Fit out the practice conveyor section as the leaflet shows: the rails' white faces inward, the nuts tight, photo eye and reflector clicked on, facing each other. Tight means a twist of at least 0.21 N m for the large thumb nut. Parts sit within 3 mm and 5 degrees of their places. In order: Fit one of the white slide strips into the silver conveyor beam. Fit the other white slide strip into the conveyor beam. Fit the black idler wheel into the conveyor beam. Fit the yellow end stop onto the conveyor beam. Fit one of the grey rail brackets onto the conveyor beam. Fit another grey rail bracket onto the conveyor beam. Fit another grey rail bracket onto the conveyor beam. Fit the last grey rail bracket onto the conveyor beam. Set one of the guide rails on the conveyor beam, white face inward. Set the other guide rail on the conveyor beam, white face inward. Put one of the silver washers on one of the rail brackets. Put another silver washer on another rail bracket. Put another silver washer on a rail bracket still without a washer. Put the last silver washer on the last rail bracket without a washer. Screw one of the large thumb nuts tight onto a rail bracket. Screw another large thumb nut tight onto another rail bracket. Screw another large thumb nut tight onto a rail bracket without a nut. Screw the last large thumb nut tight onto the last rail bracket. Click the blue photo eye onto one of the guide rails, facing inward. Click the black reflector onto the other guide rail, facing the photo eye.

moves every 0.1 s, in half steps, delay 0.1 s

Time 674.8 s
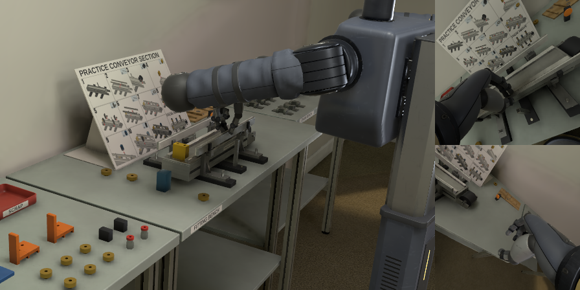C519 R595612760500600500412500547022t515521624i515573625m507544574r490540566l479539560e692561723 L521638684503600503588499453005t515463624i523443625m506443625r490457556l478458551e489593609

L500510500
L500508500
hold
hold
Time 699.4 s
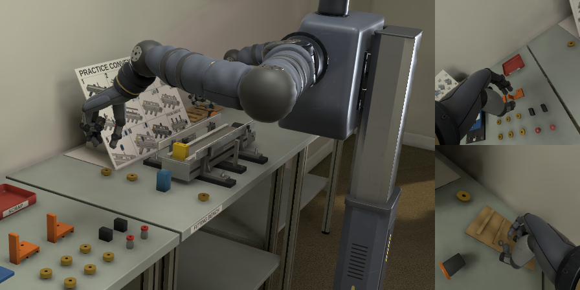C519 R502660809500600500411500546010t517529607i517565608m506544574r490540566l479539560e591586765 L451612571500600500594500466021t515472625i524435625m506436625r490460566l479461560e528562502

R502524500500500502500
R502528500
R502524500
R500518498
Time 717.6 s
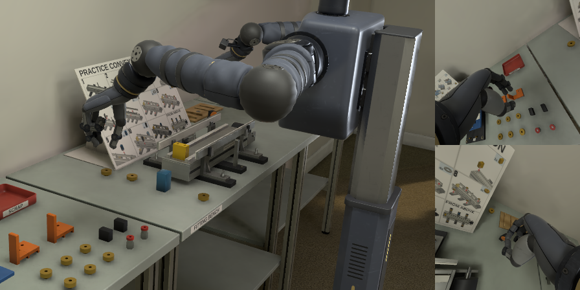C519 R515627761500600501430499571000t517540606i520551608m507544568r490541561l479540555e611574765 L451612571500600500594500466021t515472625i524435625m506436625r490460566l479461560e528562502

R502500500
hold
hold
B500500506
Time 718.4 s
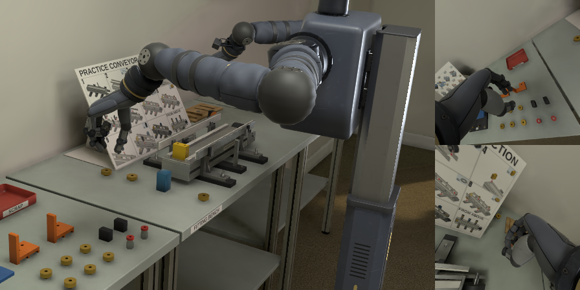C519 R505627755500600500424500565000t517539606i519551608m507544568r490541561l479540555e603574766 L456611560500600500596500473021t515472625i524435625m506436625r490460566l479461560e536562499

L502500496 B500500564
L502500498 B500500560
B500500551
R502500502 B500500536
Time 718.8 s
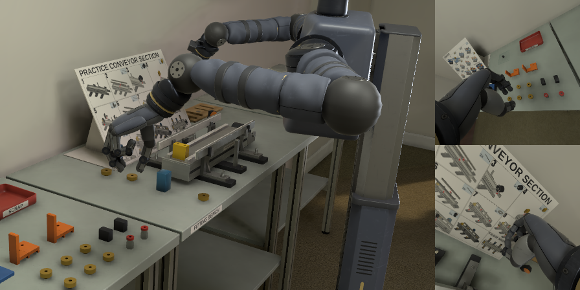C519 R484626739500600500415500552000t517539606i519551608m507544568r490541561l479540555e576574767 L469612539500600500599500489021t515472625i524435625m506436625r490460566l479461560e560562492

L500500502 B500500518
R502500504 L498500504
hold
hold
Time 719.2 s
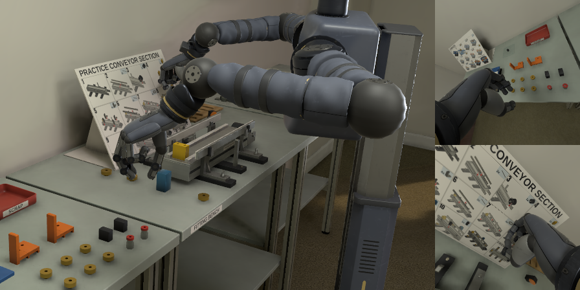C519 R477626732500600500411500546000t517539606i519551608m507544568r490541561l479540555e567574766 L475612532500600500600500496021t515472625i524435625m506436625r490460566l479461560e570562490

hold
hold
R504478506i500499499
R512460520500498500500t500497500i500504500m500500502r500500501l500500501
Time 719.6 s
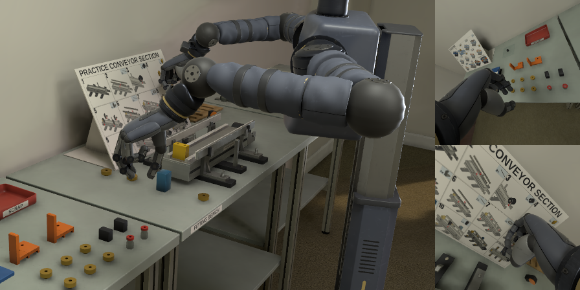C519 R477626732500600500411500546000t517539606i519551608m507544568r490541561l479540555e567574766 L475612532500600500600500496021t515472625i524435625m506436625r490460566l479461560e569562490

R529462553500492500500t500492501i499511500m500499503r500499503l500500502
R546482583500486500500t500489502i498514500m500499504r500498503
R556504599500482500500r500499503l500500502
R558522603498478500500t500503499i500496500m499501503r500500503l500499503
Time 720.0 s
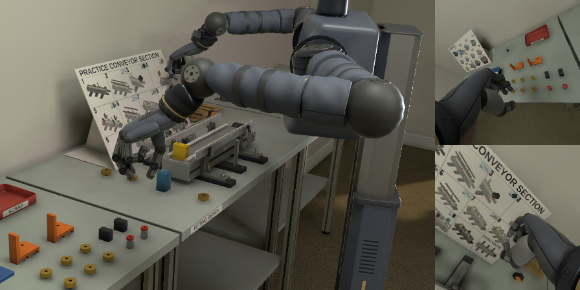C519 R483620743500600501409500541004t517533607i518561608m507543571r490540563l479540557e579568766 L475612532500600500600500496021t515472625i524435625m506436625r490460566l479461560e569562490

R552534605498476500500t500505499i500496500r500501502
R540542605500476500500t500499499i500501500
R516552604500476502500
R488560600500476502500
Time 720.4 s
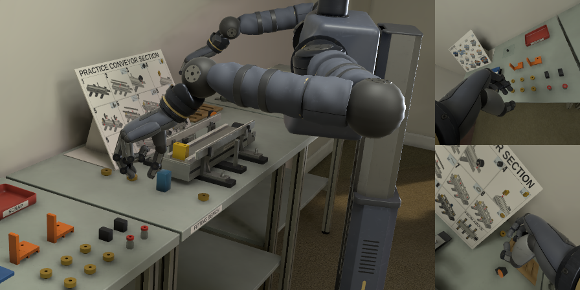C519 R494626765500600500403500525004t517533606i518561608m506543574r490540566l478539559e595561764 L475612532500600500600500496021t515472625i524435625m506436625r490460566l479461560e569562490

R450562577500476500500
R419560554502478500500
R403566538502480500500
R403570530502482500500
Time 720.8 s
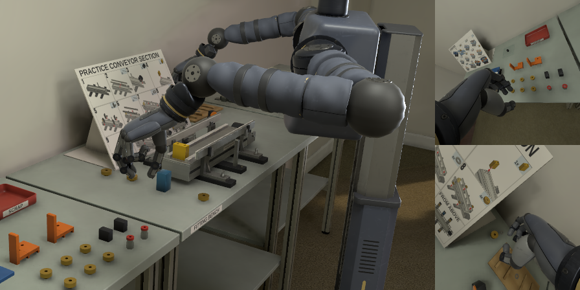C519 R482641784500600499400500506010t517529606i518565608m506544574r490540566l478539560e583568766 L475612532500600500600500496021t515472625i524435625m506436625r490460566l479461560e569562490

R423572522502486500500e398556488
R446572519502490500500
R468560515
R488548508
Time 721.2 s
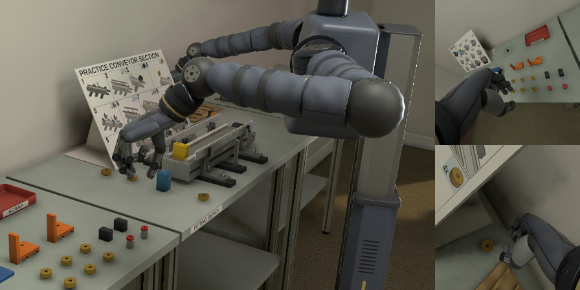C519 R467657790500600499400500497010t517529606i518565608m506544574r490540566l478539560e561581764 L475612532500600500600500496021t515472625i524435625m506436625r490460566l479461560e569562490

R496524504
hold
hold
hold
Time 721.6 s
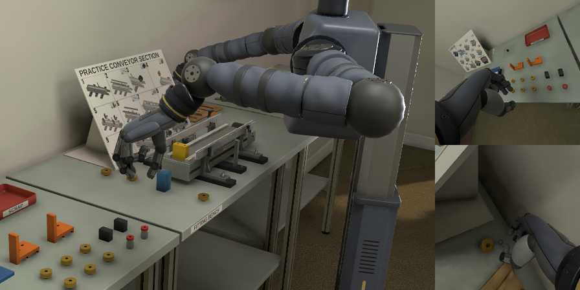C519 R466661791500600500400500497010t517529606i518565608m506544574r490540566l478539560e557585762 L475612532500600500600500496021t515472625i524435625m506436625r490460566l479461560e569562490

hold
hold
R498514500498498500500
R498526500498496500500
R498528498
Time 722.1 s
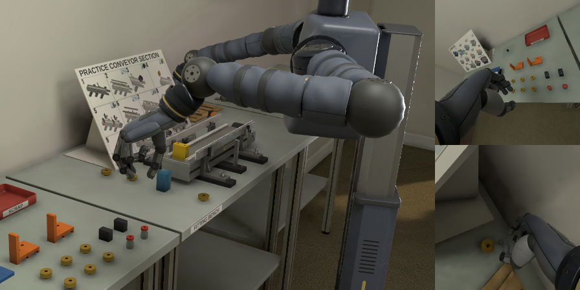C519 R466662791500600500400500497010t517529606i518565608m506544574r490540566l478539560e556586762 L475612532500600500600500496021t515472625i524435625m506436625r490460566l479461560e569562490

R498522500
R500520500
R500514500
R500506500
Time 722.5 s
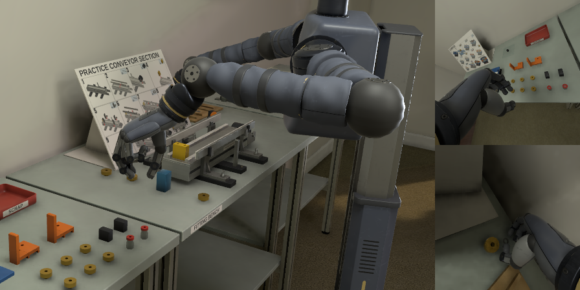C519 R466668790500600499400500495010t517529606i518565608m506544574r490540566l478539560e554589760 L475612532500600500600500496021t515472625i524435625m506436625r490460566l479461560e569562490

hold
hold
Rt500505500i500495500
hold
hold
